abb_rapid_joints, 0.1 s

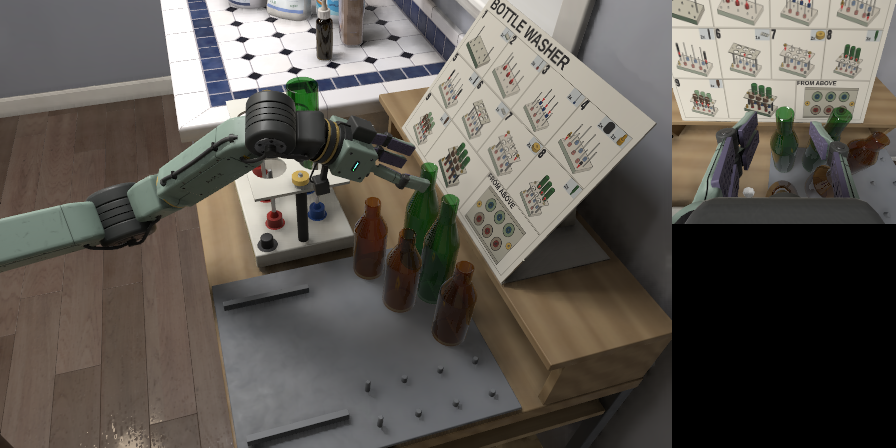R joints -30 69 43 87 -28 -79 -26, 996 18 1034, 87 0 -50, 0 -100 0, 66. Torso joints 617. Base. Camera 689 -602 1582, 21 68 -70, 96 -28 1
MoveAbsJ [-30.4,68.9,42.5,87.1,-27.8,-78.6,-25.7], vmax, fine, tool0;
g_MoveTo 65.8;
Set_torso [616.6];
Set_base [0.0,0.0,0.0];

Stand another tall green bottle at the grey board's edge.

MoveAbsJ [-30.1,68.9,42.5,86.3,-27.7,-78.0,-25.6], vmax, fine, tool0;
Set_base [-0.1,-0.1,0.0];
